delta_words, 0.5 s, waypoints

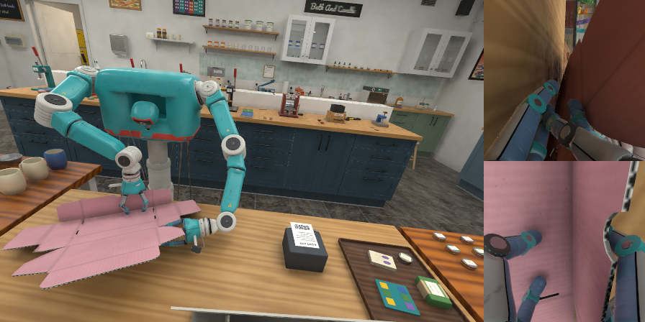R -374 560 713, 1 100 -1, 36 1 93, 64, tips 0 -39 123, 40 0 124, 0 39 123, -39 0 123. L -212 528 533, -95 11 -28, 13 -70 -70, 0, tips 0 -21 113, 17 0 130, 0 -26 132, -15 0 130. Base. Camera 1387, 4 41 91, 100 -9 0

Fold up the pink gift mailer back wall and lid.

R down 19 away 2 tipaway 0 open 2t500500500i500500500m500500500r498500501 L right 0 tipaway 0 open 1t500496496i500500500m500505499r491500501 B500500500
